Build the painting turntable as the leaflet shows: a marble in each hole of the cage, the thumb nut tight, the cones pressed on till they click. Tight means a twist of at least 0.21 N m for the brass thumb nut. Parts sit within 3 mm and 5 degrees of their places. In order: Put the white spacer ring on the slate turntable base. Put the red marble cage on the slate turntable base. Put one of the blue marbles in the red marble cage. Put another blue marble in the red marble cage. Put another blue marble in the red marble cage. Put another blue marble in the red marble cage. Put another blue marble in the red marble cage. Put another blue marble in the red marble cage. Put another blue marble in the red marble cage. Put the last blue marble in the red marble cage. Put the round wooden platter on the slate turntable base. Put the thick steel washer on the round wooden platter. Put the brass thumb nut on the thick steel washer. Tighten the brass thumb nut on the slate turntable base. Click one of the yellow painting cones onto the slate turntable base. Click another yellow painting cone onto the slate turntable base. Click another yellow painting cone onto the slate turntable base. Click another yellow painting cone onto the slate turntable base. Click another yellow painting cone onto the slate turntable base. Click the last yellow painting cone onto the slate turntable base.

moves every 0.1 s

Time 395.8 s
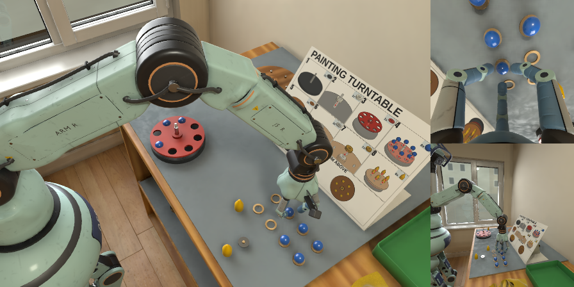C549 R542699366500600500404500528034t500475646i521512647m478513647e477579358

R500512500
hold
hold
R499500500t500505500i495497500m504497500
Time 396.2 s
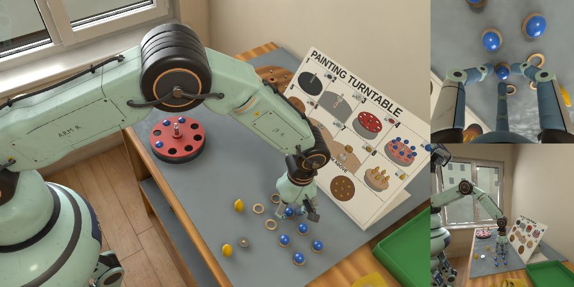C549 R542702366500600500404500528034t500475646i521512647m478513647e478581358

hold
Rt500505500i495497500m504497500
Rt500505500i495497500m505498500
Rt500502500i499500500m505498500
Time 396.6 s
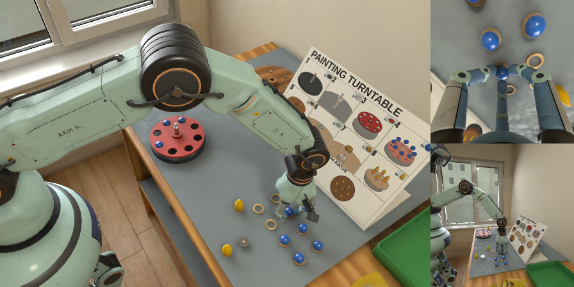C549 R541702366500600500404500528023t500481647i517510647m482510647e478581358

Rt500499500m505498500
R500499500m502498500
R501493500t500506498i492495497m504497498
R501486500t500510496i488493494m509495494
